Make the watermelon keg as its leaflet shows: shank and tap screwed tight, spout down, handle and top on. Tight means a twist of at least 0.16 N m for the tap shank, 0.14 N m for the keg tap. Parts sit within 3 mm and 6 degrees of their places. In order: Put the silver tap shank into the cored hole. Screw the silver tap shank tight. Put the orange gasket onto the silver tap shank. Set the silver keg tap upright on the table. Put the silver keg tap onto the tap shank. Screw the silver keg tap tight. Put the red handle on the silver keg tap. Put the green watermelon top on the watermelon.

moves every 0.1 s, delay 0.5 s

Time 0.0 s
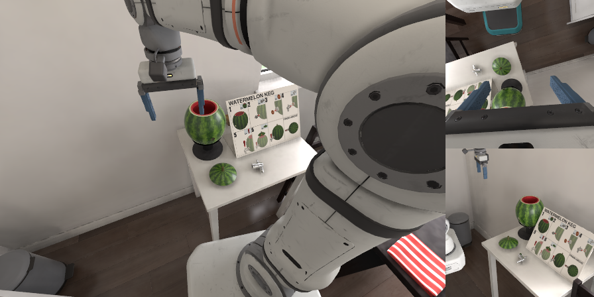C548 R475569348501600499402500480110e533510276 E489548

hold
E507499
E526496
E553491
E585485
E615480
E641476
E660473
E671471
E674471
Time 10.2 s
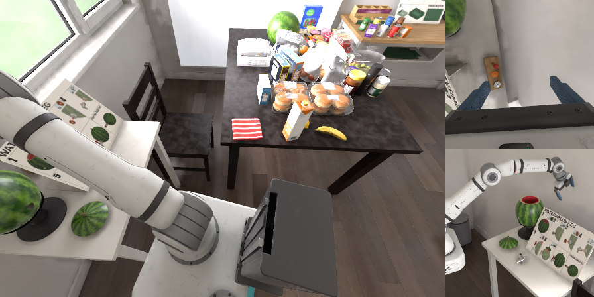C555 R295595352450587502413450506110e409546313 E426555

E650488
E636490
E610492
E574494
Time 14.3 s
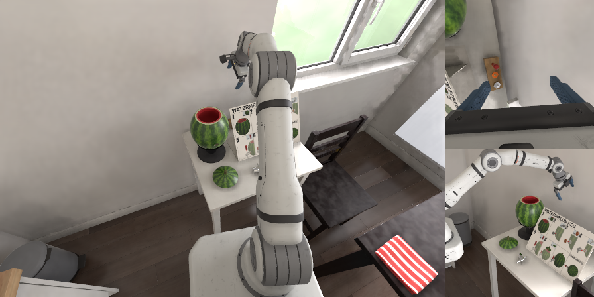C550 R516617473480587545467450580110e532549355 E490550

R491499498500499500500 B500498486
R490499498500498500500 B500498484
R490499498 B500497483
R490500499500498500500 B500497482
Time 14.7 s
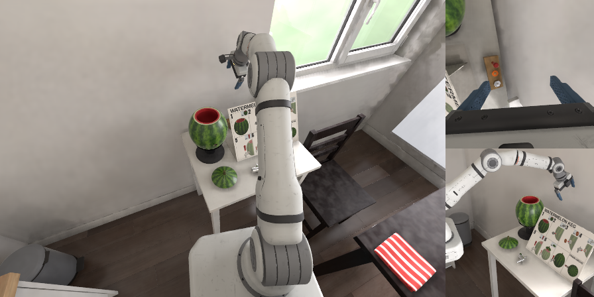C550 R515617473480587545467450580110e531550355 E490550

R487500499500498500500 B500496482
R485500498500498500500 B500496481
R482500497500498500500 B500495481
R483499496500497500500 B500495479
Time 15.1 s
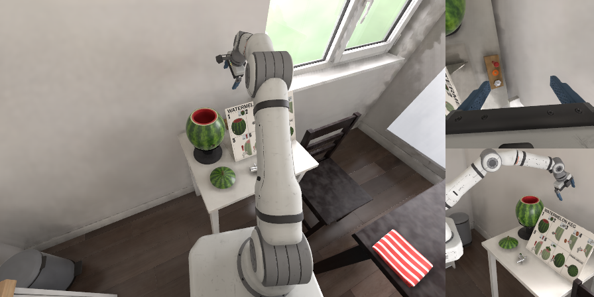C550 R511616473479587545465451579110e529549355 E490550

R483500497500497500500 B500494478
R483500497500497500500 B501494476
R481500497 B501493475
R480500496500497500500 B501492475
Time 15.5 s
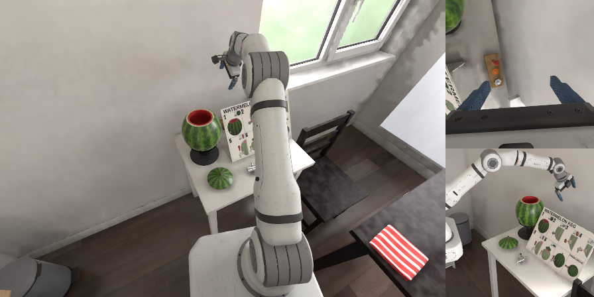C550 R505617472478587544463451579110e527549355 E490550

R479500495500497500500 B501492474
R478499494500496500500 B501491473
R477500495500497500500 B502490472
R476500494500497500500 B502490470
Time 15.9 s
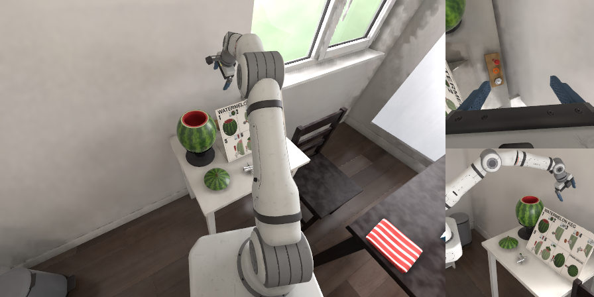C550 R498616471476587543460451577110e524549354 E490550

R476500494500497500500 B503489470
R474500493500496500500 B503488470
R473499492500495500500 B503487470
R472500491500495500500 B503487470
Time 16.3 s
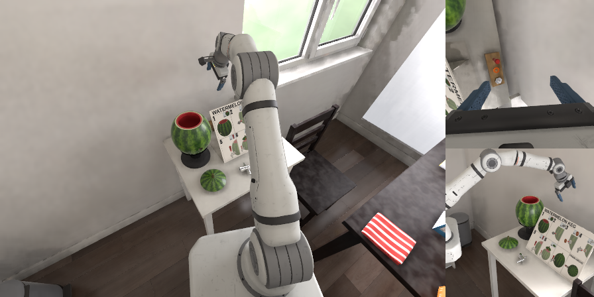C550 R490617469474587542456451575110e521549354 E490550

R471500490500496500500 B503486469
R471500490500496501500 B503485468
R471500489500496501500 B503485467
R471499488500495500500 B503484467
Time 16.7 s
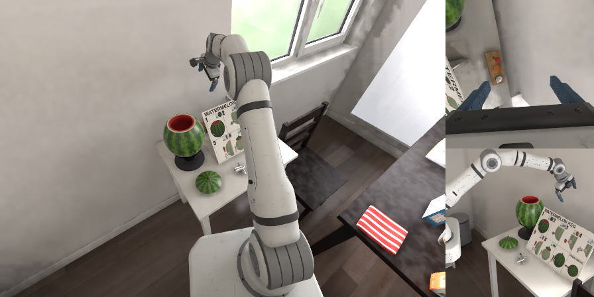C550 R480617466473587541453451573110e517549353 E490550

R469499488500495500500 B503483467
R469500487500495500500 B502482466
R470500487500496500500 B502481465
R471499486500495500500 B502480464
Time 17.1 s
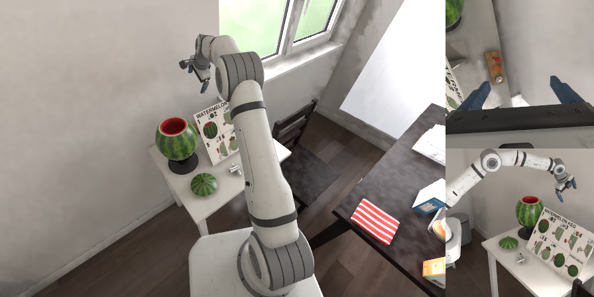C550 R467617462469587539448450570110e512549351 E490550

R470499485500495500500 B502479464
R469501485500495500500 B502479464
R468500483500495500500 B502478463
R468499482500495500500 B502477464
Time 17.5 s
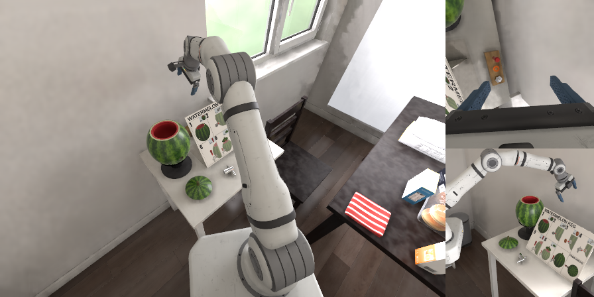C550 R455617457467587537444451566110e507549349 E490550

R467500481500495500500 B502476464
R467500480500494500500 B502475464
R467500479500494500500 B501474465
R467500478500494501500 B501473465
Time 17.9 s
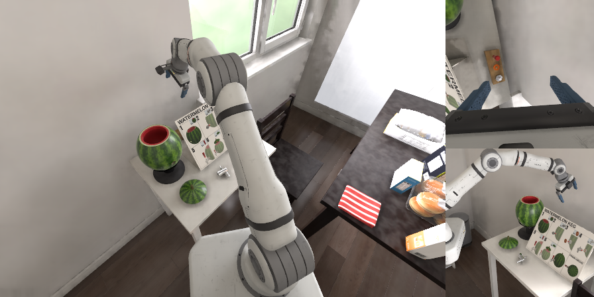C550 R443616451465587535439450562110e502548347 E490550

R468500477500495501500 B501472463
R472499479500495500500 B501472462
R471501479500495500500 B500471462
R470500476500495500500 B501470462
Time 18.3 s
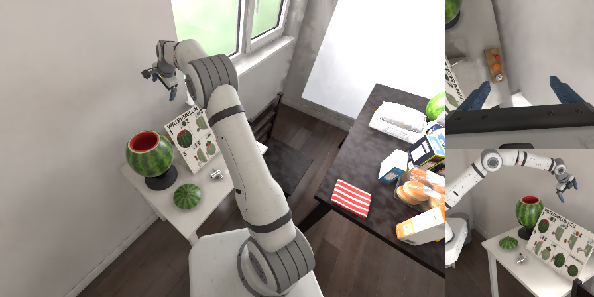C550 R429617442462587532434451557110e496548344 E490550

R469500475500494500500 B501469462
R471500475499494500500 B500469463
R468500472499494500500 B500468465
R468499470500494500500 B500467463
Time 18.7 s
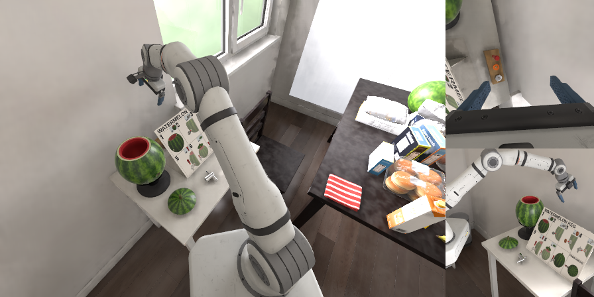C550 R417617434460587529431450552110e491547340 E490550

R472500474500494500500 B500466463
R473501473500495500500 B499466463
R473500471500495500500 B499465462
R475500473500495500500 B499464462
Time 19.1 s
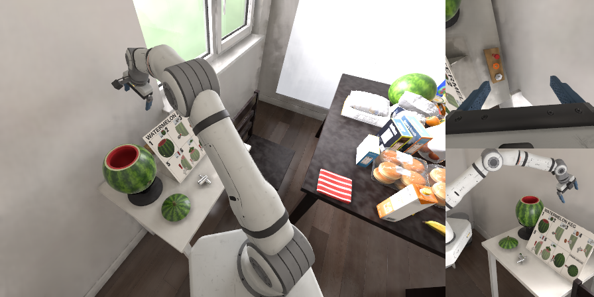C550 R406617425458587526427451548110e487547337 E490550

R477500473500495500500 B499463461
R476500472500495500500 B499462462
R475499470500494500500 B499462464
R474499468500494501500 B498461464
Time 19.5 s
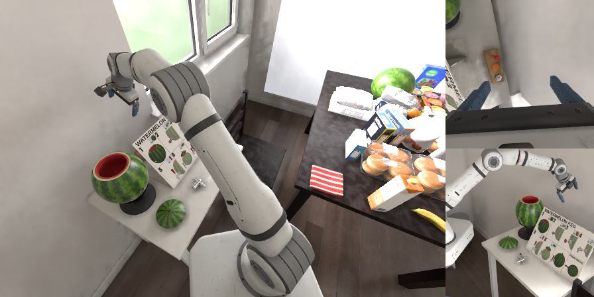C550 R393617412456587523423451541110e482547332 E490550

R477500469500494501500 B498460463
R478500470500495500500 B498460461
R481500474500495500500 B498459461
R480500472499495500500 B498459465
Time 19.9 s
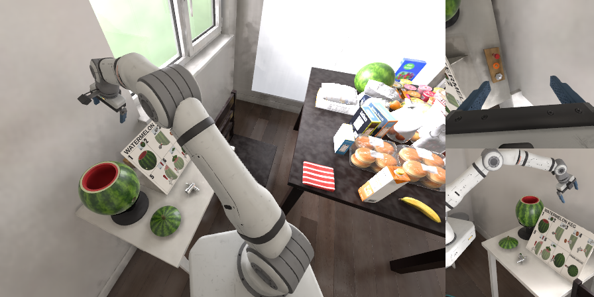C550 R384617400455587520420451535110e478546327 E490550

R477499466500495500500 B498458465
R479499467500495500500 B498457466
R481501468500495500500 B497457466
R481500468500495500500 B497456466
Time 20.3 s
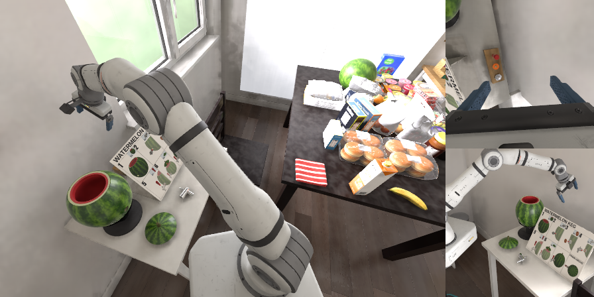C550 R375617389453587516418450529110e474546322 E490550

R483500469500495500500 B497455466
R485500472499495500500 B496455466
R486500471499495500500 B496455466
R486499471500496500500 B497454465
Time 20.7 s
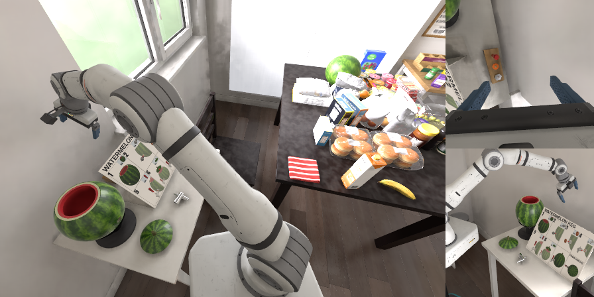C550 R367617377452587513417450524110e471546318 E490550

R488500475500496500500 B497454465
R488500475500496500500 B496454469
R485500469500495500500 B496453470
R486500469500496500500 B496452470
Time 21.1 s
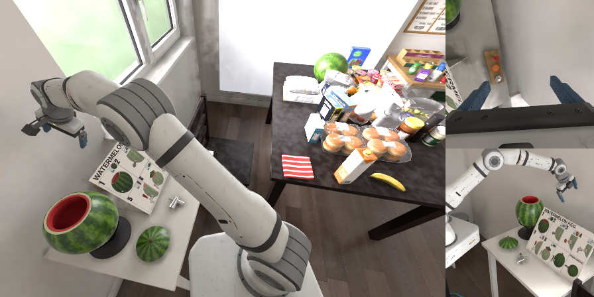C550 R360616364451587509415451518110e468546313 E490550

R489500473500496500500 B496452473
R489500471500496500500 B496452472
R489499472500496500500 B496451472
R492500478500496500500 B495451472
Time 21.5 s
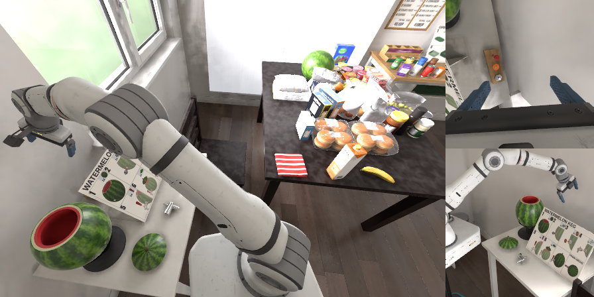C550 R356616354451587507414451513110e466546309 E490550

R492500478500496500500 B495451471
R493500478 B496450471
R494500482499498501500 B496450475
R492500477499497500500 B495451477
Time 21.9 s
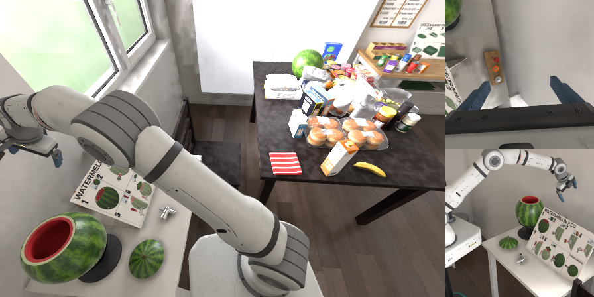C550 R351616342451587504413451508110e464546305 E490550

R491500473500496500500 B495450477
R494500477500496500500 B495449478
R496500483500497500500 B494449479
R496499483500498500500 B494449477
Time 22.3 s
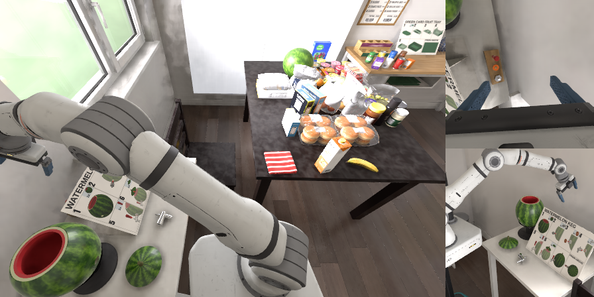C550 R347617332450587501413450504110e462546300 E490550

R496499483500498500500 B495449475
R498500490 B495449478
R497501489500498500500 B495449484
R493500478500497500500 B495449485
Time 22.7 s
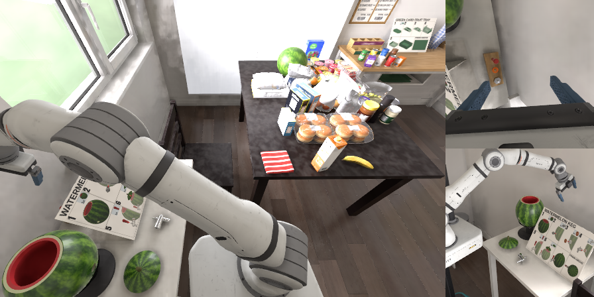C550 R345617324451587499413451500110e461546297 E490550

R494499479500497500500 B495449486
R497500488500498500500 B494449488
R497500489500498500500 B494449488
R498499488 B495449487
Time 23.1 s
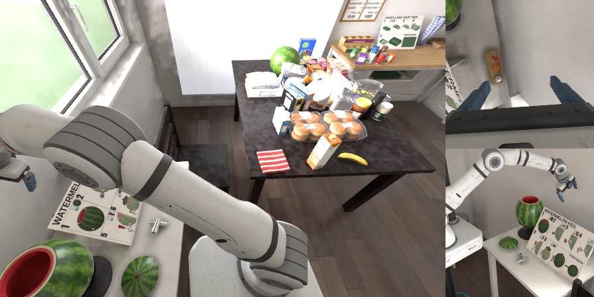C550 R344617319450587498413450499110e460546294 E490550

R499500493
R499500497500499500500 B494449491
R498500493
R499499493
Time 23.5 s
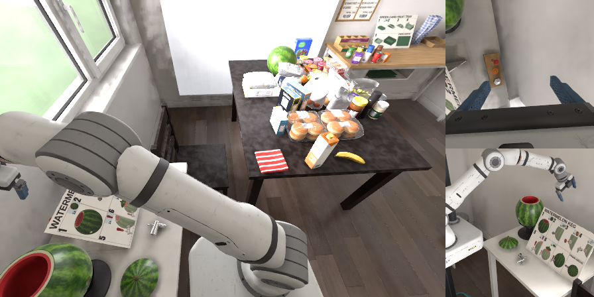C550 R342617312451587496413451495110e459546293 E490550

R500500497 B496449492
R500500498 B497449493
R499500494500499500500 B499449497
R499500485 B500449501
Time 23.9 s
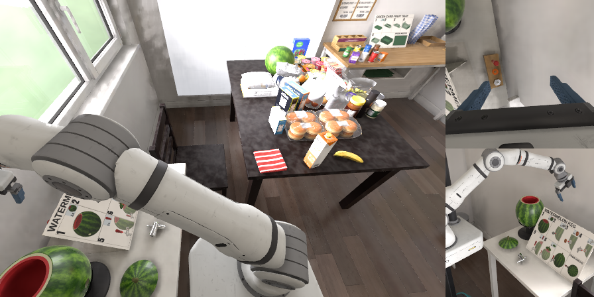C550 R341616309451587495413451494110e459546292 E490550

R499500482500498500500 B502449506
R499500477500498500500 B504449510
R499500476500498500500 B506449513
R500500476500498500500 B508449516
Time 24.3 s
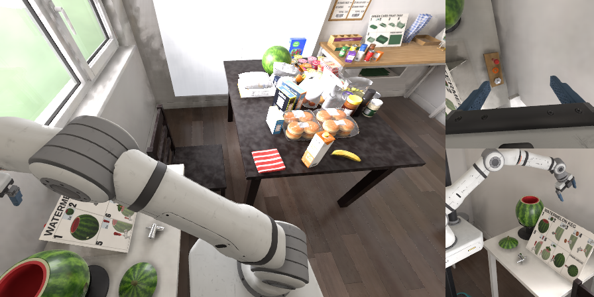C550 R341617307451587495413451493110e459546291 E490550

R501500476 B510449517
R501500477500499500500 B511449518
R502500480 B512449518
R503500482 B513450518
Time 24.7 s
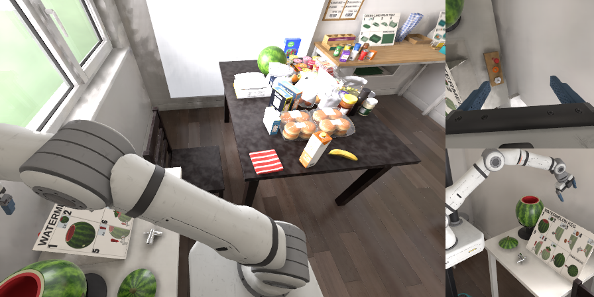C550 R340617298451587494414451491110e459545287 E490550

R503499482 B514450518
R503499482 B515450518
R503500482 B515450518
R503501483 B515451518
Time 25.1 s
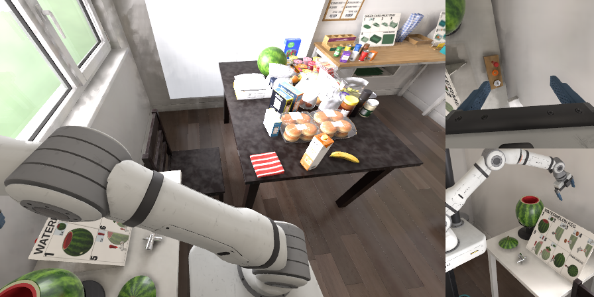C550 R341617290451587494414451490110e460544283 E490550

R503500482 B515451518
R504500483 B516451518
R504499483 B515451518
R503499484 B514451518
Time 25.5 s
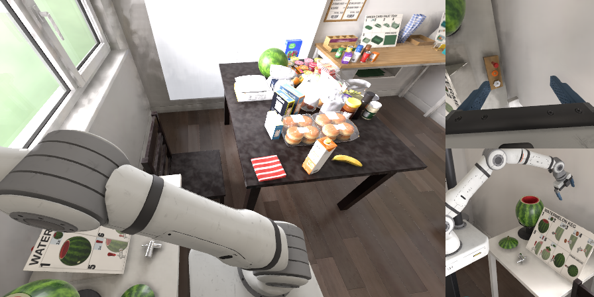C550 R342616283451587494414450490110e461543280 E490550

R503500483 B513452518
R503500484 B513452518
R502500486 B512452518
R502500488 B510452519
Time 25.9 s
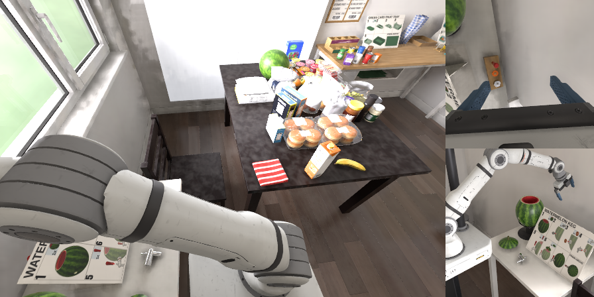C550 R344617275451587493414450490110e462541276 E490550

R502500488 B509452519
R502499489 B508452519
R501499492 B506453519
R501500494 B504453519
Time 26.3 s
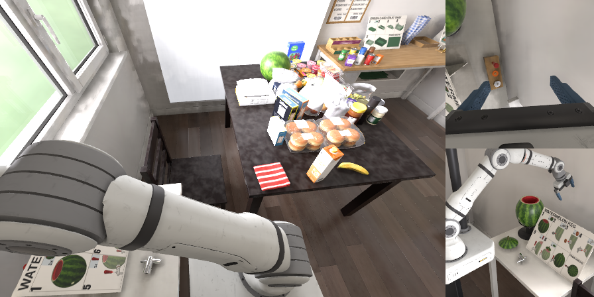C550 R345616269451587493414450490110e463540274 E490550

R501500495 B502453519
R500500497 B501453519
R500500499
R500500503
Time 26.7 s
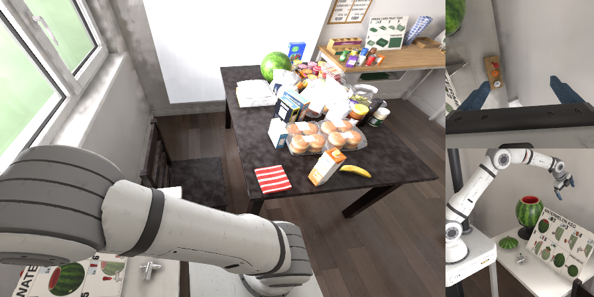C550 R345616265451587493414451490110e464539272 E490550

R500500504
R500499508500501500500 B498453511
R500500512 B498453511
R500500511500501500500 B498453512
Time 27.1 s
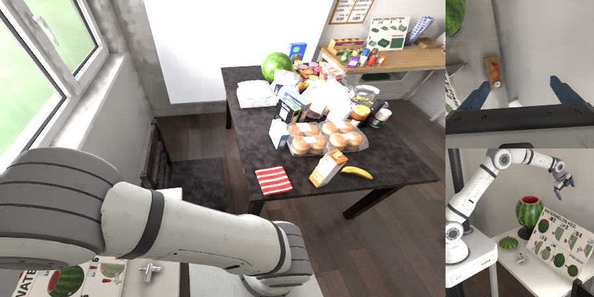C550 R345616264451587493414450490110e464539272 E490550

R501500505500501500500 B497453513
R500500503 B497453514
R500500503500501500500 B498453513
R500500509 B498453514
